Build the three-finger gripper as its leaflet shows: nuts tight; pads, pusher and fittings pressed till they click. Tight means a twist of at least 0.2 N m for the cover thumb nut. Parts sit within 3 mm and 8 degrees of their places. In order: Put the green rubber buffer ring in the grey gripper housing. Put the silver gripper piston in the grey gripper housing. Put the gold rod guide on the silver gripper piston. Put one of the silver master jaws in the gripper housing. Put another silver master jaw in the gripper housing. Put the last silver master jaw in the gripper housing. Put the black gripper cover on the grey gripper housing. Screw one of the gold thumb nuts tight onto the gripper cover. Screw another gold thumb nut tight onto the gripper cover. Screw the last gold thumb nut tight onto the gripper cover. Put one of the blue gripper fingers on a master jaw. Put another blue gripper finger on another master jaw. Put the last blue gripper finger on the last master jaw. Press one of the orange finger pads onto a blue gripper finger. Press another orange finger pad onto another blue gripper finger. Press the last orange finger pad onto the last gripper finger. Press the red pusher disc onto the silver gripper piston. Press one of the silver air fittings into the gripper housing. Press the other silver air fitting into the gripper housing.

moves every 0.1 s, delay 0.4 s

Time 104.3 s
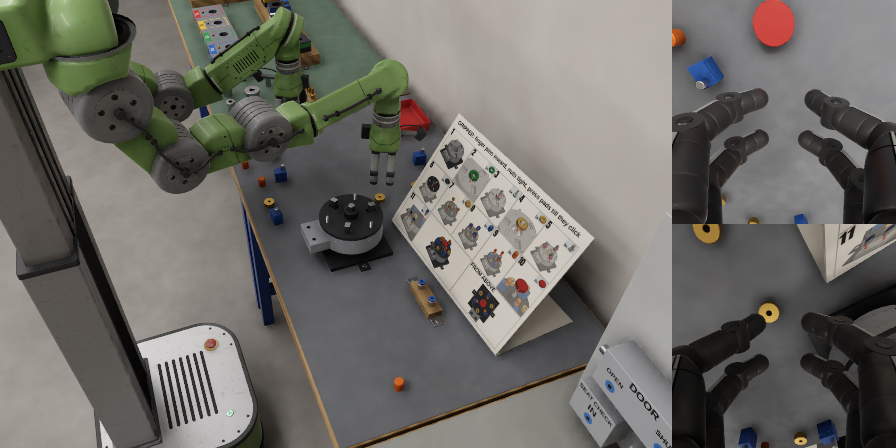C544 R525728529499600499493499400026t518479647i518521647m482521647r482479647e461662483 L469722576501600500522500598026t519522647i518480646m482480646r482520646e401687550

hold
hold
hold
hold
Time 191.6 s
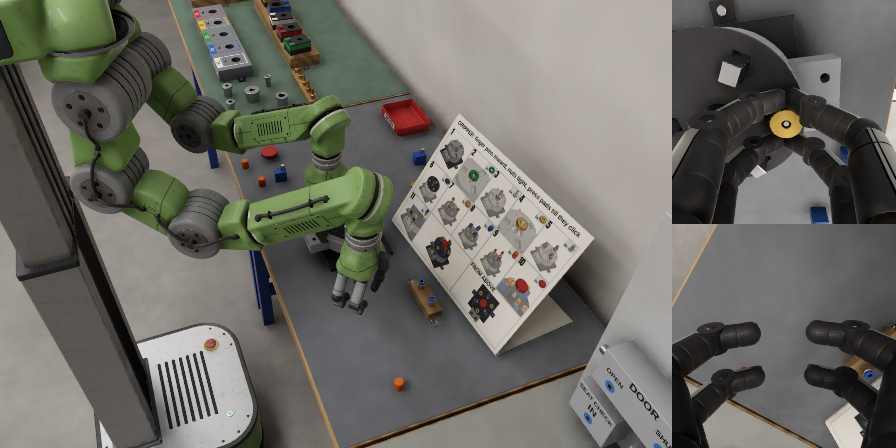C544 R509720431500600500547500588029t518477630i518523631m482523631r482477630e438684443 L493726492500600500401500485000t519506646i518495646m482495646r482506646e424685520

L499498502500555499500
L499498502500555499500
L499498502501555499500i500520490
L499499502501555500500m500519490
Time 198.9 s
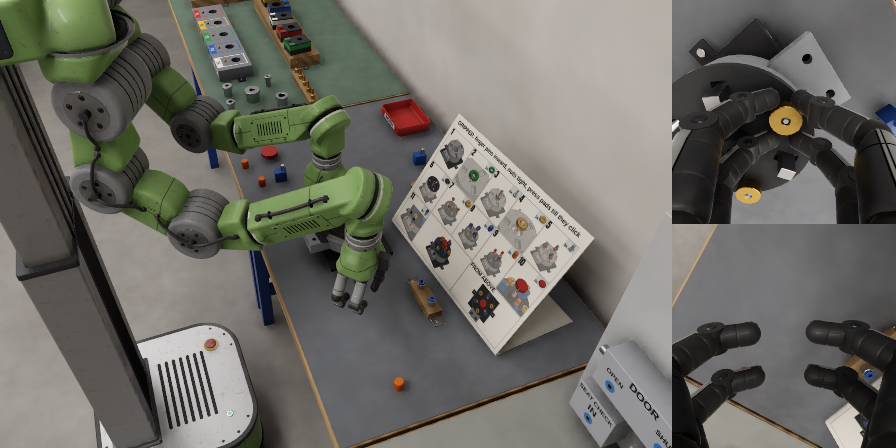C544 R509720431500600500547500588029t518477630i518523631m482523631r482477630e438684443 L493726492500600501403500524007t518512647i518489647m482490647r482511646e424685520

L498500501500490500500t500488496i500515494m500515492r500487493
L498500501500506500500t500486495i500518492m500518490r500485491
L498499501500522500500t500491496i500514493m500515492r500487493
L498499501500539500500t500491496i500514493m500517491r500485492
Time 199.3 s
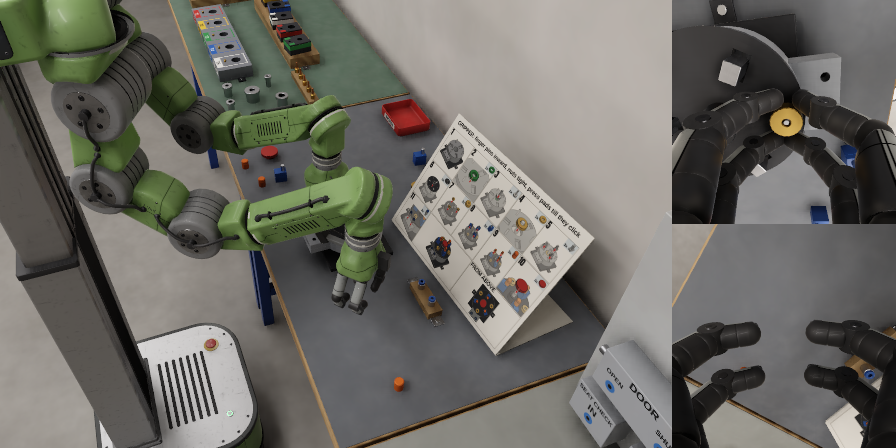C544 R509720431500600500547500588029t518477630i518523631m482523631r482477630e438684443 L493726492500600500403500476006t518513647i518491646m482494648r482507647e424685520

L498499502500550500500t500490495i500516492m500519490r500483491
L498499502500555500500t500489495i500517491r500482491
L498499501500556499500
L498499501500557499500i500518491m500519490
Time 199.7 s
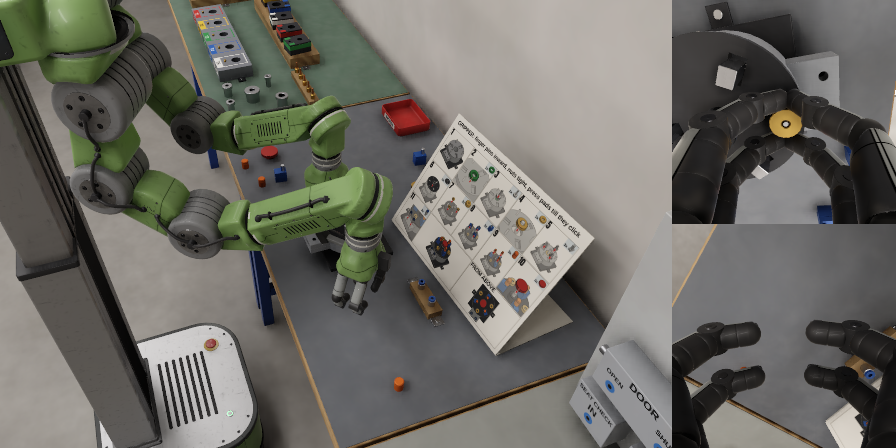C544 R509720431500600500547500588029t518477630i518523631m482523631r482477630e438684443 L493727492500600500400500491000t519507645i518496645m482496646r482507646e424685520

L498499502500557500500
L499499502501556500500
L499499502500556500500m500520490
L499499502500556500500r500482491
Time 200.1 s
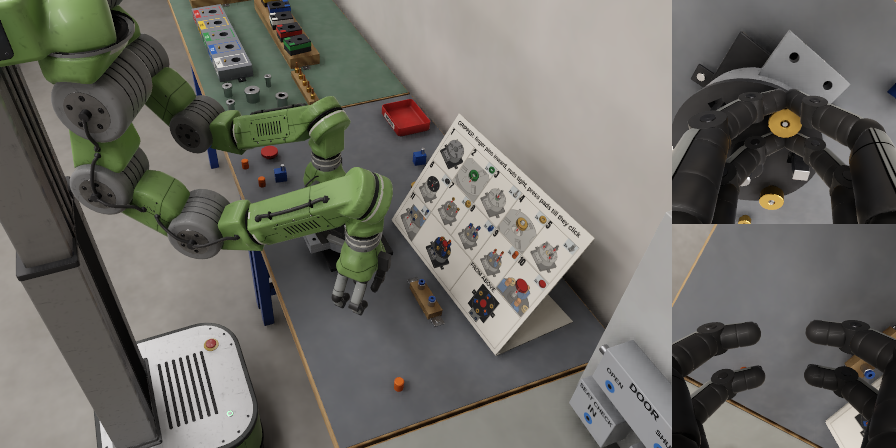C544 R509720431500600500547500588029t518477630i518523631m482523631r482477630e437684443 L493727492501600500422501563000t519506645i518496645m482496646r482506646e423685520

L499499502500556500500
L499499502500556499500m500520489
L499499502500556499500
L500499502501556499500
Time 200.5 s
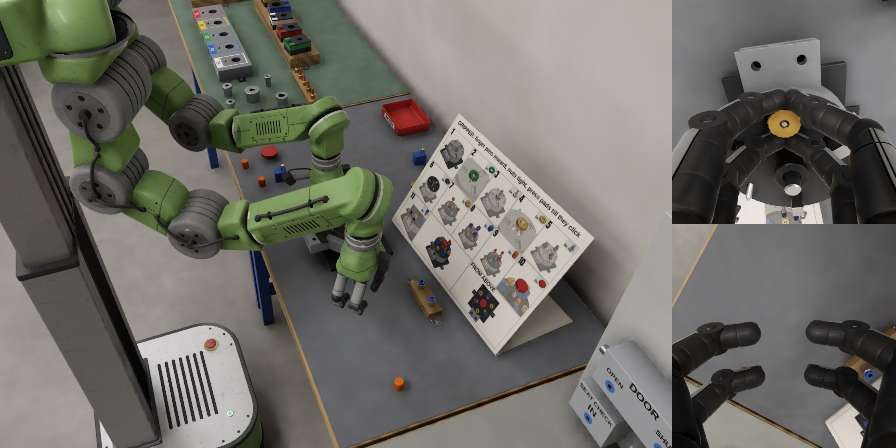C544 R509720431500600500547500588029t518477630i518523631m482523631r482477630e438684443 L493727492500600499491501600000t519506645i518495646m482496646r482506646e423684520

L500499502501556499500
L499499502500556500500i500517491r500481491
L499499502500556500500
L499499502500555500500t499490495r500481490
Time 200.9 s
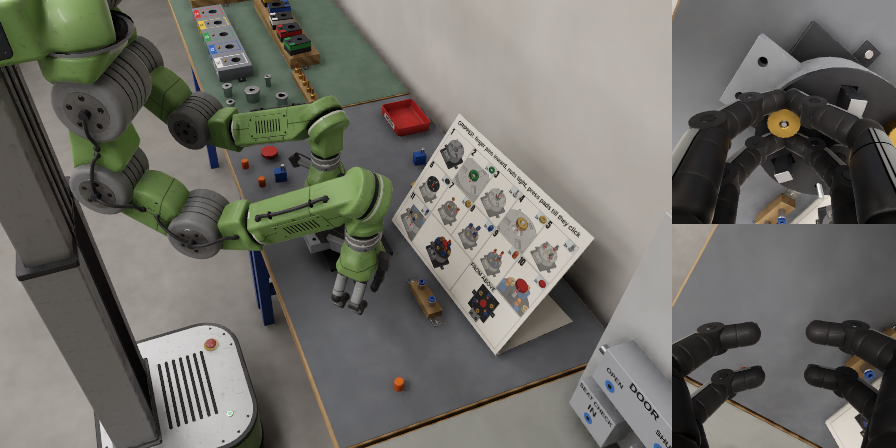C544 R509720431500600500547500588029t518477630i518523631m482523631r482477630e438684443 L493727492500600499564500577000t519505645i518496645m482496646r482507646e423683520

L499499502500555499500e500499500
L499499502500556499500
L499500502500556499500
L499500502500556500500
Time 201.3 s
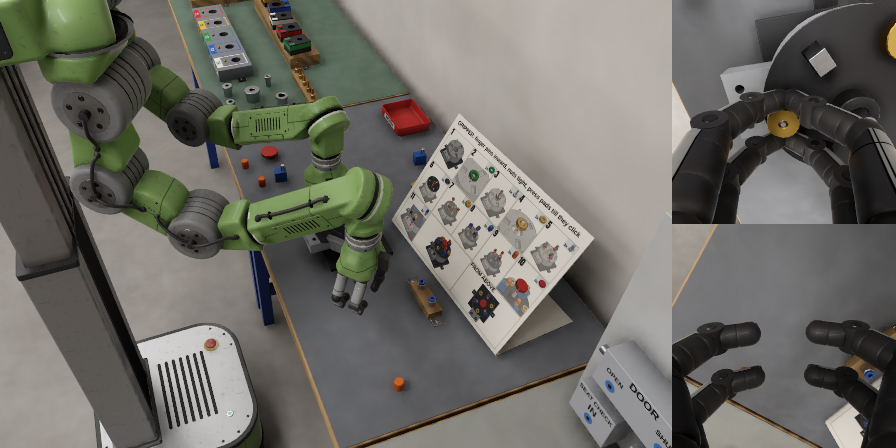C544 R509720431500600500547500588029t518477630i518523631m482523631r482477630e438684443 L493726492500600499598500518000t519506645i518496646m482496646r482507646e423681520

L499500502500556500500
L499500501500556499500
L499499501500556499500
L499499502500556500500
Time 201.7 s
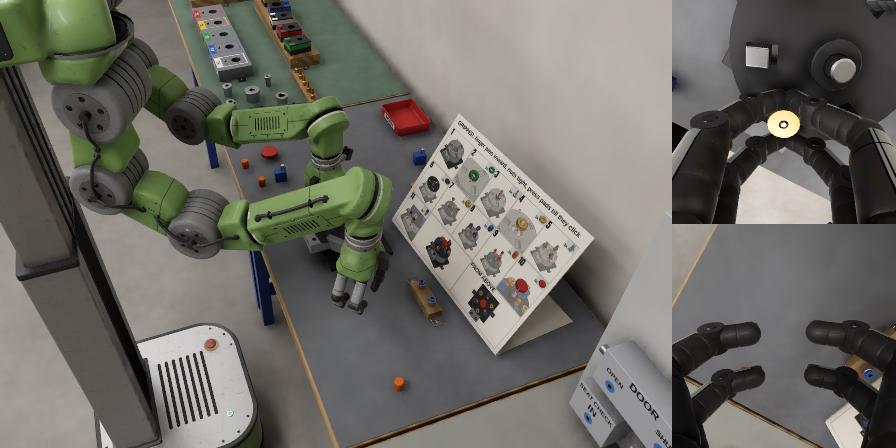C544 R509720431500600500547500588029t518477630i518523631m482523631r482477630e438684443 L492727492500600499576500435000t519506645i518496646m482496646r482507646e422680521

L499500502500556500500
L499500502500555499500
L499499501500554499500
L499499501500545500500
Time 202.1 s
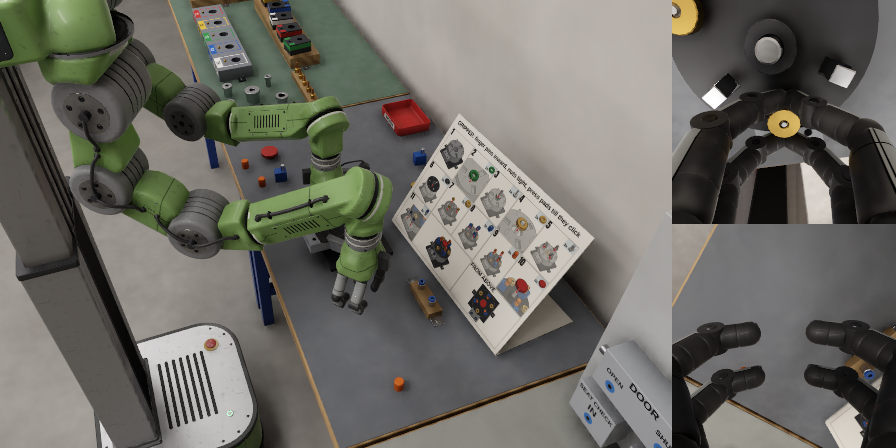C544 R509720431500600500547500588029t518477630i518523631m482523631r482477630e438684443 L492727492500600500516500401000t519506645i518496646m482496646r482507646e422677521

L499499502500534500500
L499499502500519500500
Li500518490
hold
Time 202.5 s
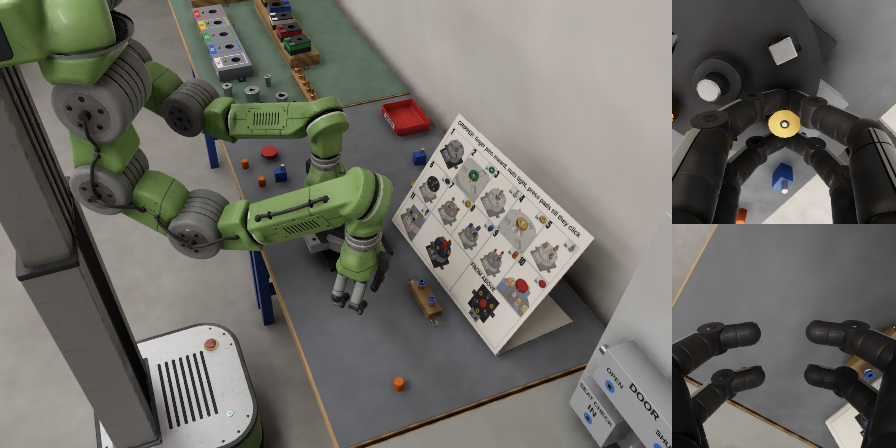C544 R509720431500600500547500588029t518477630i518523631m482523631r482477630e438684443 L492727492500600500435500424000t519506645i518496646m482496646r482507646e421675521

hold
L498499502500490500500t500492496i500513493m500517491r500483492
L498500502500480500500t500499499i500502498m500505496r500493496
L498500502500465500500t500508501i500489501m500492499r500505499
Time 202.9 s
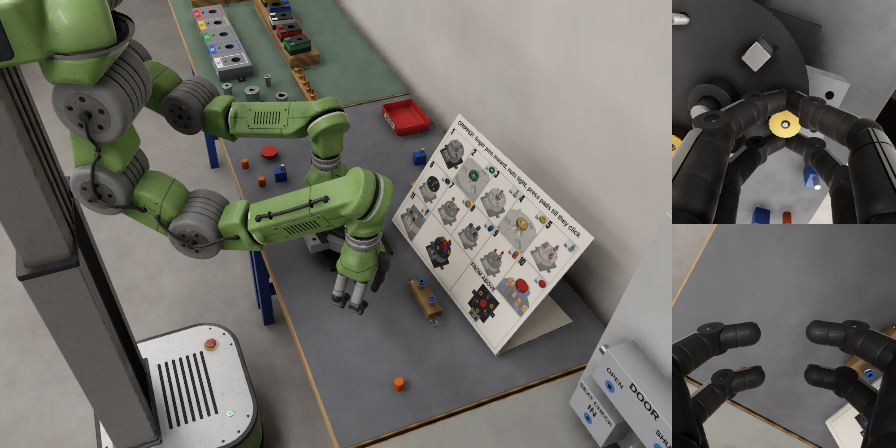C544 R509720431500600500547500588029t518477630i518523631m482523631r482477630e438684443 L493727492500600500419500442000t519505645i518498645m482496646r482507646e421673521

L498499502500453500500t500510501i500484502m500488500r500510500
L498499501500446500500t500511502i500482503m500489501
L498499500500445500500t500507501i500486502r500509502
L499499500500445500500t500502501i500496501r500503501
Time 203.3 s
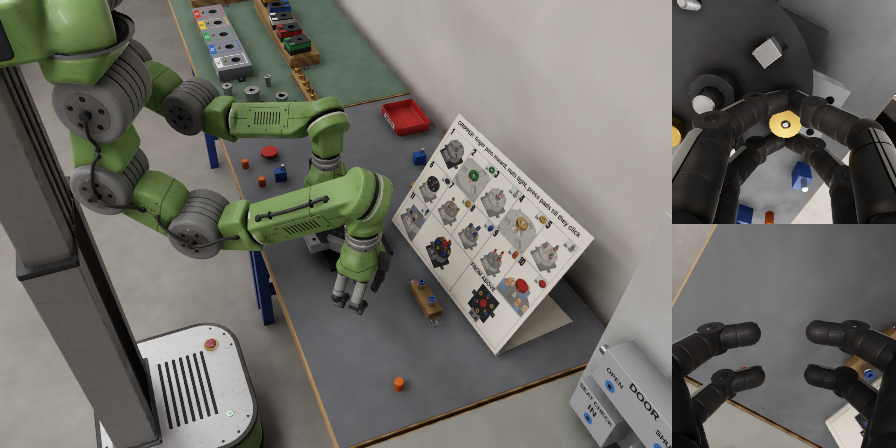C544 R509720431500600500547500588029t518477630i518523631m482523631r482477630e438684443 L493727492500600500427500432000t519506645i518499644m482496646r482507646e421674521

L499499500500446500500
L498500500500446500500t500499500i500501500
L499499500500446500500i500501500
L499499501500446500500
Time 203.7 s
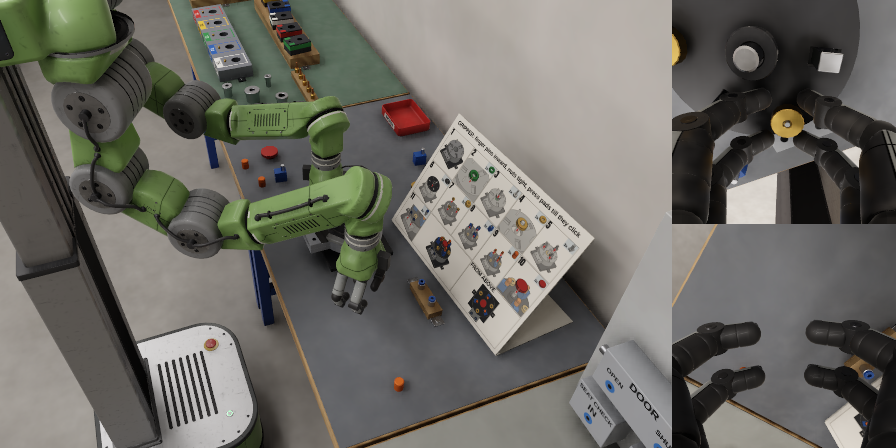C544 R509720432500600500547500588029t518477630i518523631m482523631r482477630e438684443 L492727492500600500499500400020t519517647i518482646m482484647r482517646e422676521

L499499501500446500500
L499499500500447500500
L499499500500447500500
L498500500500446500500
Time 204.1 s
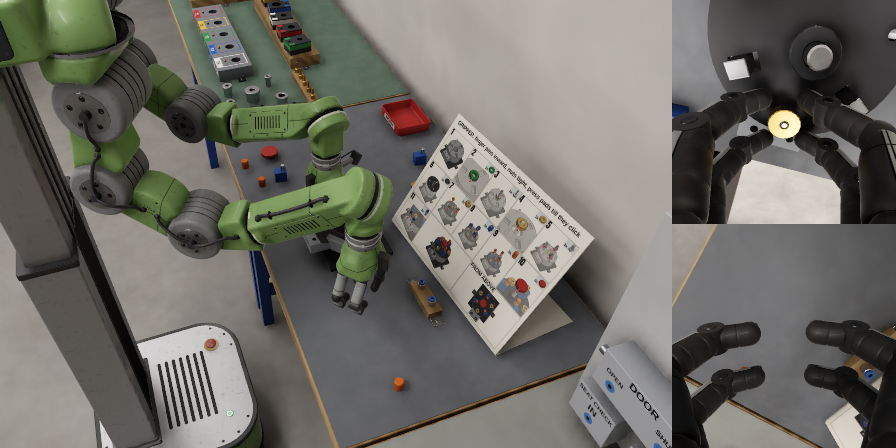C544 R509720431500600500547500588029t518477630i518523631m482523631r482477630e438684443 L492727492500600500569500428018t519517647i518483647m482484647r482517647e422679521

L499499501500446500500
L498499501500446500500
L498499501500446500500
L498499501500446500500
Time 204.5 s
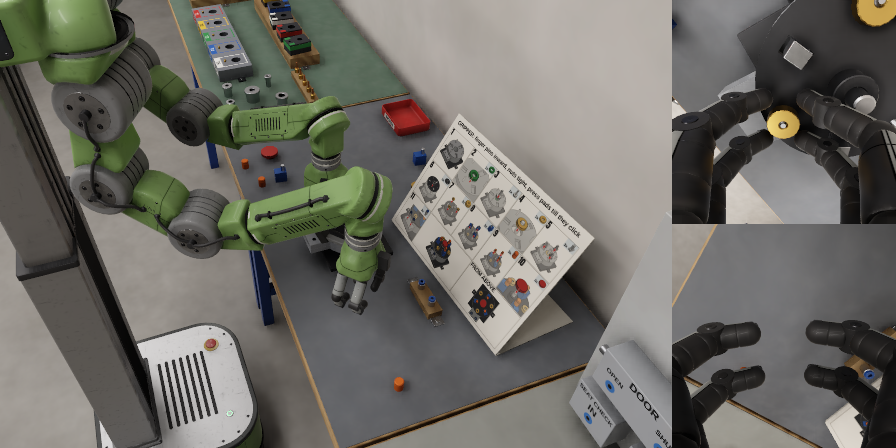C544 R509720431500600500547500588029t518477630i518523631m482523631r482477630e438684443 L493727492500600500600500497017t519517647i518484646m482484647r482517647e423681520

L498499501500447500500
L499500501500447500500
L500500501499446500500
L499500501499446500500
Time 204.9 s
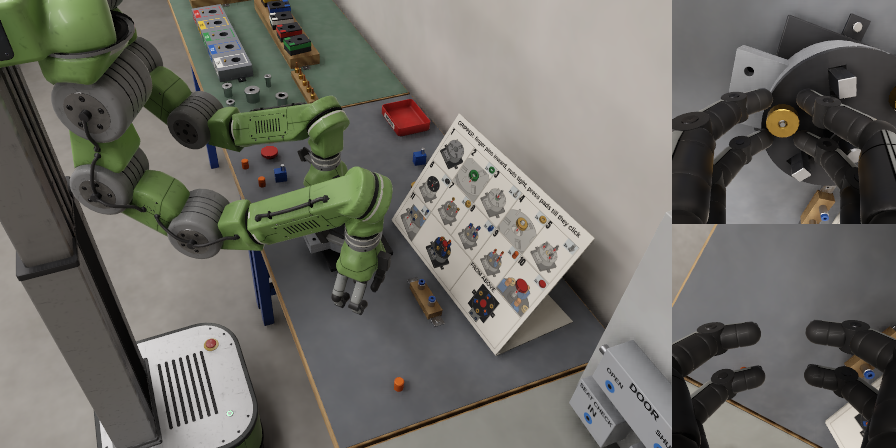C544 R509720431500600500547500588029t518477630i518523631m482523631r482477630e438684443 L493726492500600500580500560017t519517647i518484646m482484647r482516647e423682520

L498499501500446500500
L498499500500446500500
L498499501500448500500
L499499501500459500500
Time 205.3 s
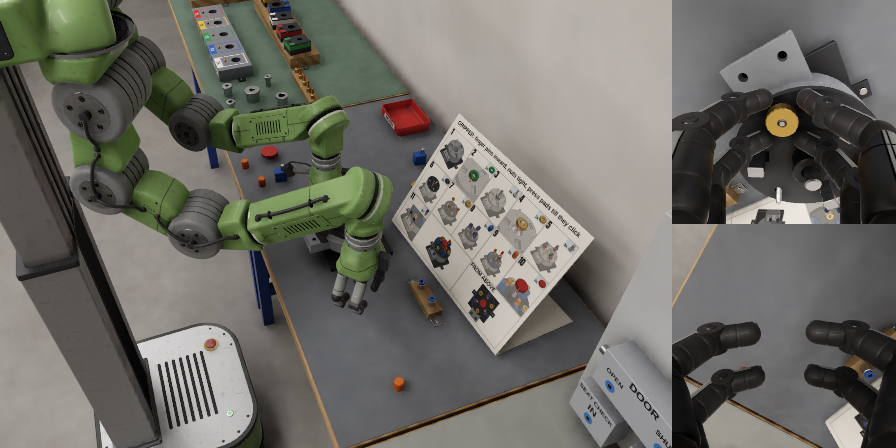C544 R509720431500600500547500588029t518477630i518523631m482523631r482477630e438684443 L493727492501600500506500600017t519517647i518484646m482484647r482516647e423684520

L499499501499472500500
L498499500499486500500
hold
hold
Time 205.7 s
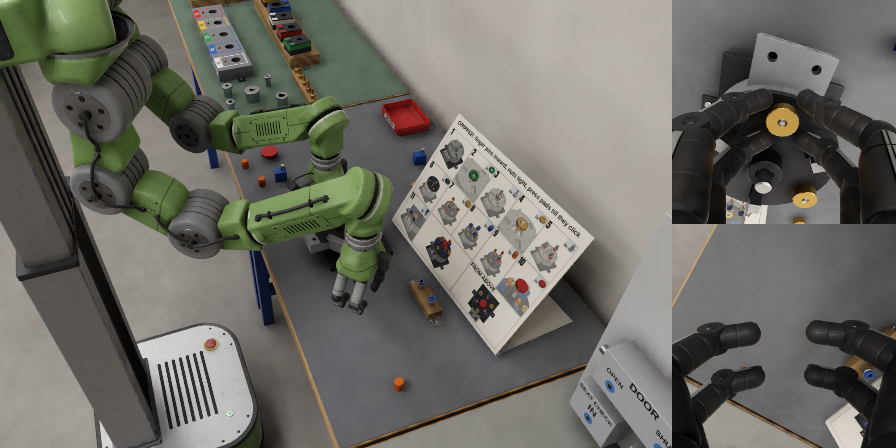C544 R509720431500600500547500588029t518477630i518523631m482523631r482477630e438684443 L493726492500600500436500577017t519517647i518484646m482484647r482516647e423685520

hold
L499500501500492500500t500495500i500505500m500505500r500495500
L499500501500483500500
L499500501500471500500t500495500i500505500m500505500r500495500
L499500500500462500500t500495500i500505500m500506500r500495500
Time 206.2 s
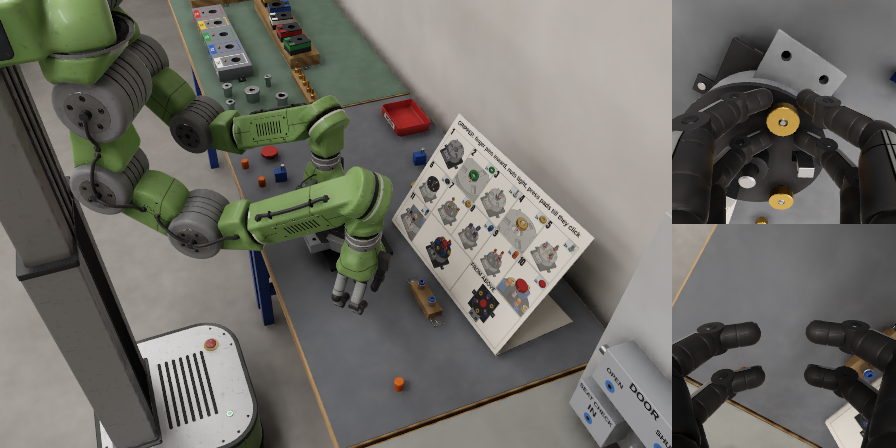C544 R509720431500600500547500588029t518477630i518523631m482523631r482477630e438684443 L493726492500600500423500564017t519517647i518484646m482484647r482516647e423685520

L499500500500457500500t500495500i500505500m500505500r500495500
L499501501500458500500t500495500i500505500m500506500r500495500
L499501501500464500500t500495500i500505500m500505500r500494500
L499501501500471500500t500497498i500504498m500505498r500495498
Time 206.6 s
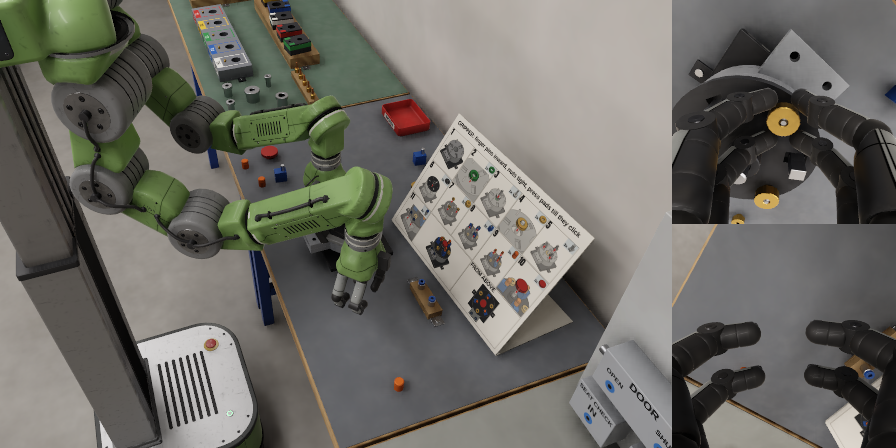C544 R509720431500600500547500588029t518477630i518523631m482523631r482477630e438684443 L493727492500600500414500551009t519512647i518487647m482487647r482513647e424685520

L498501501500480500500t499491496i500513494m500512494r500487494
L498501500500490500500t499487493i500520490m500519490r500481490
L498500500500506500500t499488495i500518492m500517492r500483492
L498499500500523500500t500494498i500510496m500510496r500490496
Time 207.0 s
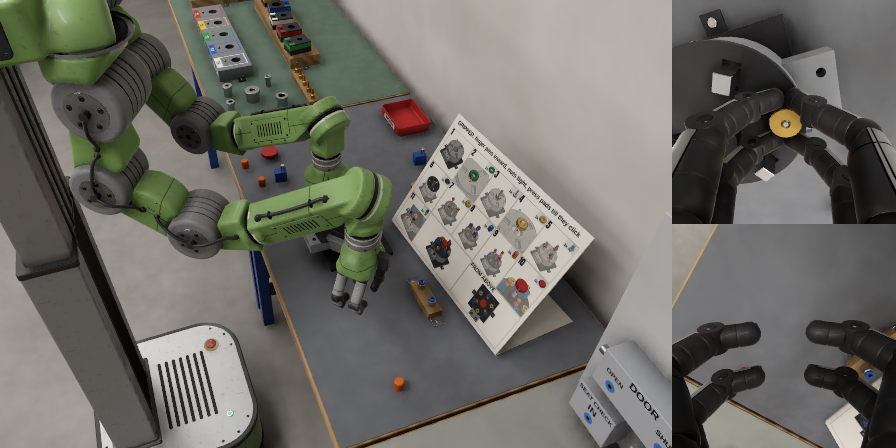C544 R509720431500600500547500588029t518477630i518523631m482523631r482477630e438684443 L493727492500600500401500489000t519507647i518492647m482493647r482507647e424685520

L498499501500539500500t500495498i500508497m500508497r500493497
L498500501500551500500t500494497i500510495m500510495r500491495
L498500501500556500500t500493496i500513494m500512494r500489494
L498500501500557500500t500491496i500515493m500515493r500486493
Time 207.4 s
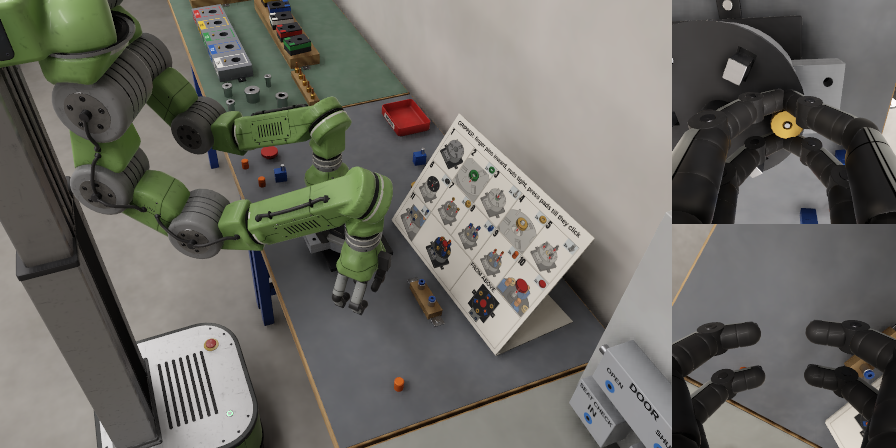C544 R509720431500600500547500588029t518477630i518523631m482523631r482477630e438684443 L493727492500600500403500475000t518503645i518495646m482496646r482504645e424685520

L499499501500557500500t499490495i500517492m500517492r500484492
L499499502500558500500t500489494i500518491m500518490r500483491
L499499502500558500500t499488494i500519490m500519490r500482491
L499499501500558500500
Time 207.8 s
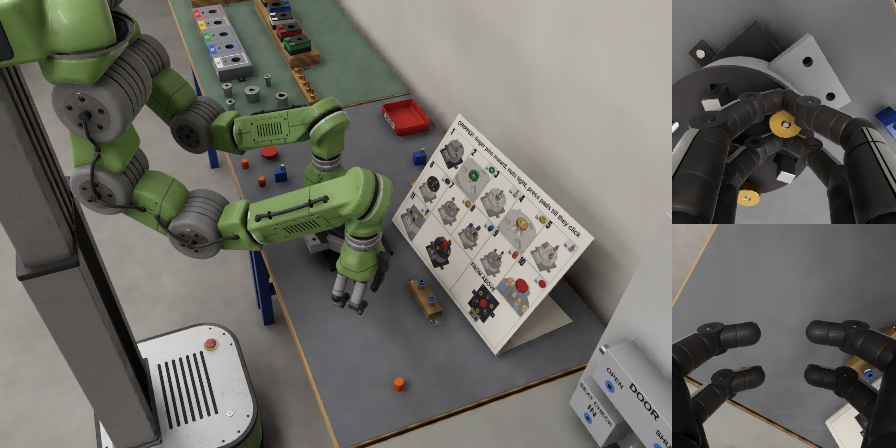C544 R509720431500600500547500588029t518477630i518523631m482523631r482477630e438684443 L493727492500600500408500540000t519503646i518494646m482495646r482504646e424685520

L500499501500557499500
L500499501500557499500
L500500501500557500500
L500500501500557500500t500489494i500518491r500484492
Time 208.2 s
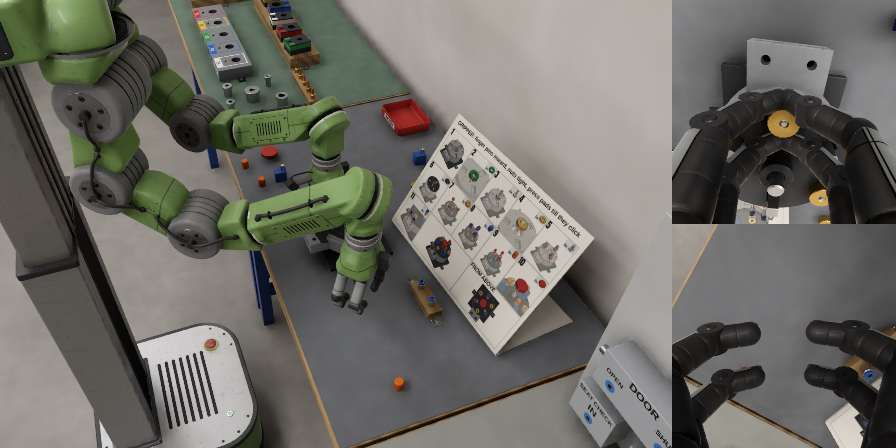C544 R509720431500600500547500588029t518477630i518523631m482523631r482477630e438684443 L493727492500600500467500594000t519503645i518495646m482496646r482503645e423684520

L499501500500558500500t500490495i500516492m500518491
L498500500500558500500t500489494i500518491m500518490
L498500501500557500500
L498500501500557500500
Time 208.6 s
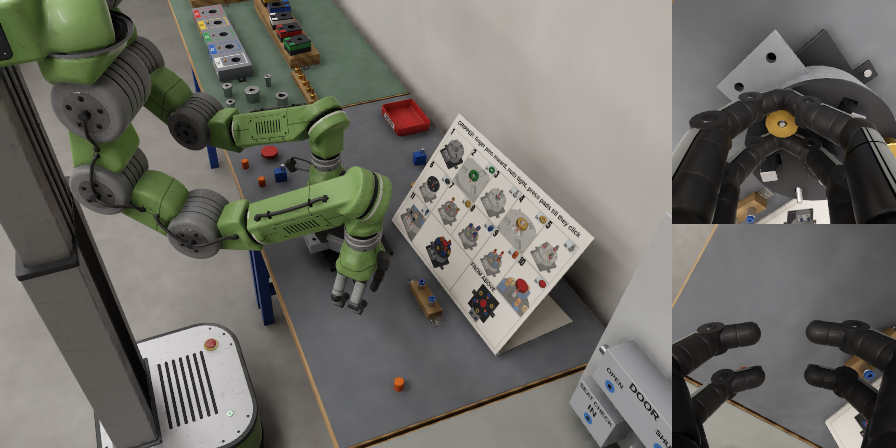C544 R509720432500600500547500588029t518477630i518523631m482523631r482477630e438684443 L493726492500600500546500589000t518502646i518496646m482496647r482503645e423683520

L497500501500557500500t500488494i500518490m500519490r500482491
L497500501500557499500r500481490
L497500502500557500500
L497500502500558500500m500517490
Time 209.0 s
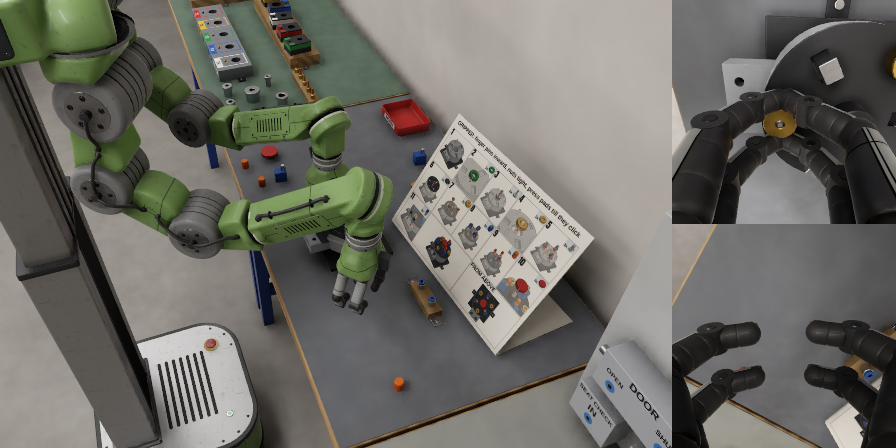C544 R509720431500600500547500588029t518477630i518523631m482523631r482477630e438684443 L493727492500600500597500526000t519503646i518496646m482497646r482504646e423681520

L498500502500557500500m500516491
L499501502500557500500
L499500503500557500500
L499500504500557500500t499485492r500477488
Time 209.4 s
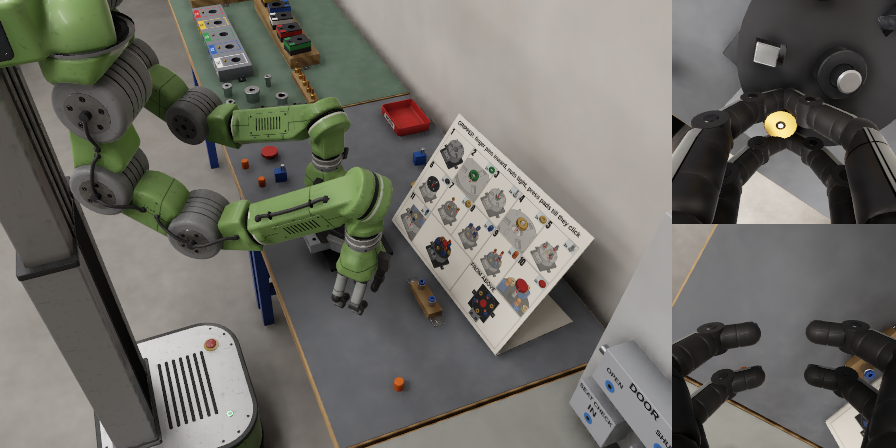C544 R509720431500600500547500588029t518477630i518523631m482523631r482477630e438684443 L493727491500600500585500447000t519504646i518496646m482499645r482505647e422679520

L499500503500557500500
L500501503500556500500t499484492
L500501504500546500500i500514493
L500500504500534500500m500509495
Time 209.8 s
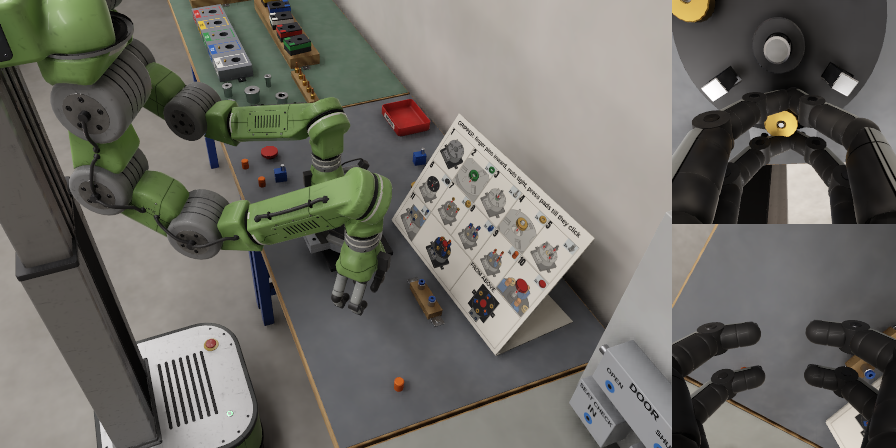C544 R509720431500600500547500588029t518477630i518523631m482523631r482477630e438684443 L492727491500600500519500402000t519506647i518499644m482501644r482508647e422676520

L501499504500519501500m500508495
hold
hold
hold
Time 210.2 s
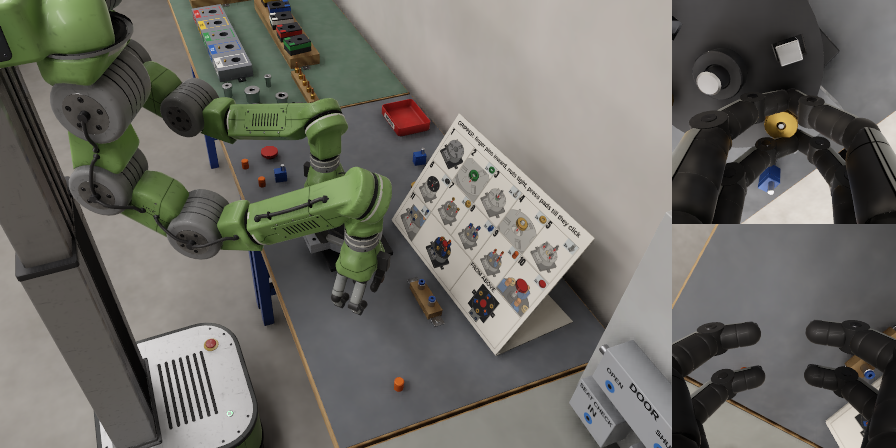C544 R509720431500600500547500588029t518477630i518523631m482523631r482477630e438684443 L492727491501600500446500416000t519505646i518497644m482506642r482511648e421675521

hold
L501499504502500501500
hold
hold
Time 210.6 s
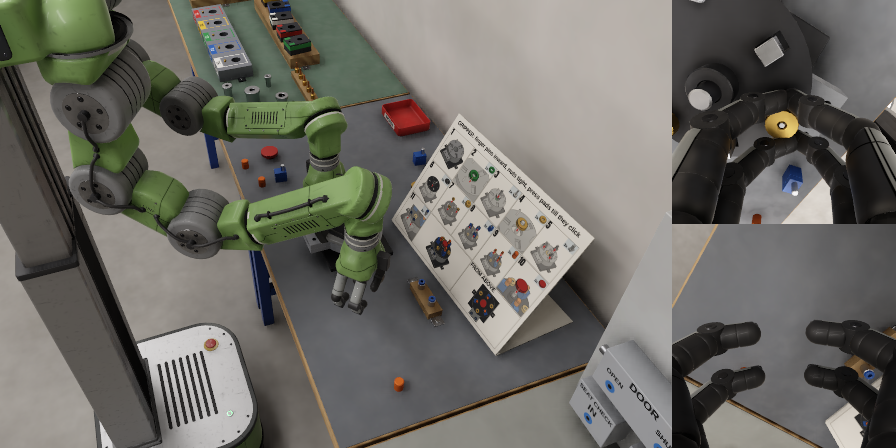C544 R509720431500600500547500588029t518477630i518523631m482523631r482477630e438684443 L492727492501600498432500426000t519505646i518497644m482505642r482510648e420674521

hold
hold
hold
hold
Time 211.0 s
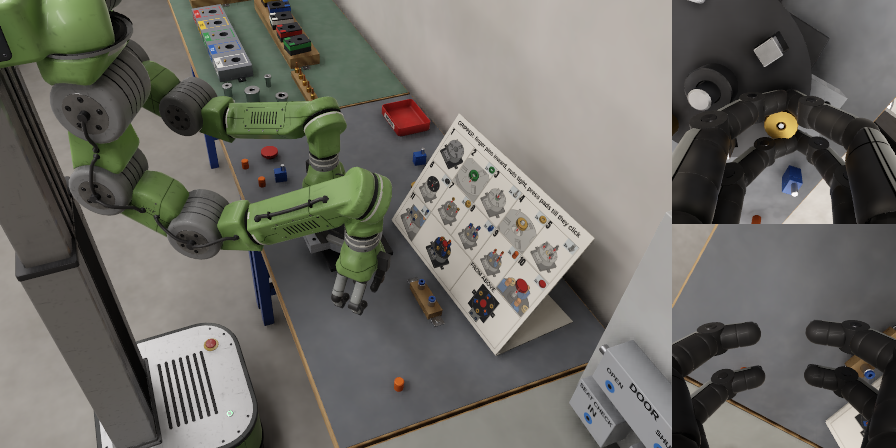C544 R509720431500600500547500588029t518477630i518523631m482523631r482477630e438684443 L492727492502600498432500426000t518504646i518497644m482505642r482510648e420675522

hold
hold
hold
hold
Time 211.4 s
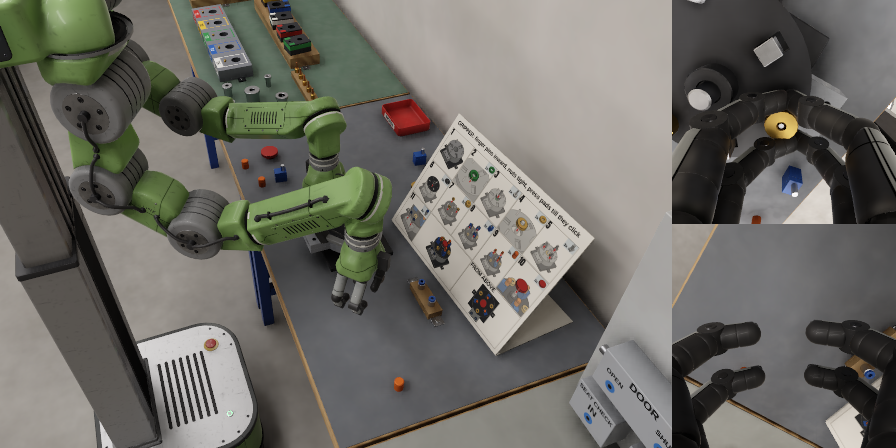C544 R509720431500600500547500588029t518477630i518523631m482523631r482477630e438684443 L492727492502600498432500426000t518505646i518497644m482505642r482510648e420675522

hold
hold
hold
L501500503
